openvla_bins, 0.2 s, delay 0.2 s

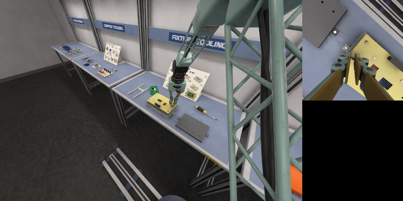R 187 31 871, 0 74 68, -99 -11 12, 9. Camera 1590, 0 -73 -68

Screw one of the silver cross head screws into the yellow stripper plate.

129 128 132 128 128 128 0
